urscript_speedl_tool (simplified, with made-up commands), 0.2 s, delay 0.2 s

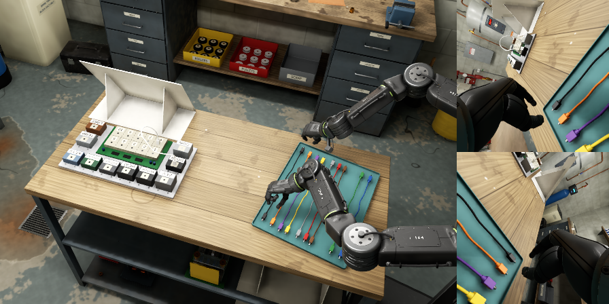R 371 1126 1091, 17 93 31, -88 0 48, 11, tips 13 23 104, 13 56 105, 6 37 63, -8 33 56, -18 33 50. L 204 1119 783, -15 94 -32, 88 -1 -47, 11, tips 12 -22 104, 13 -56 105, 5 -36 63, -8 -34 56, -18 -33 50. Base. Camera 1214, 3 74 67, 100 -5 0

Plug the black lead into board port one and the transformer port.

right: speedl(in_tool([0.048, 0.019, 0.077, 0.00, -0.58, 0.00]), a=5)
right: rq_move(220)
right: set_thumb([0.000, 0.000, 0.000])
right: set_index([0.000, 0.000, 0.000])
right: set_middle([0.000, 0.000, 0.000])
right: set_ring([0.000, 0.000, 0.000])
right: set_little([0.000, 0.000, 0.000])
left: speedl(in_tool([0.055, -0.017, 0.086, 0.00, -0.57, -0.01]), a=5)
left: rq_move(221)
left: set_thumb([0.000, 0.000, 0.000])
left: set_index([0.000, 0.000, 0.000])
left: set_middle([0.000, 0.000, 0.000])
left: set_ring([0.000, 0.000, 0.000])
left: set_little([0.000, 0.000, 0.000])
set_base([0.000, 0.000, 0.00])
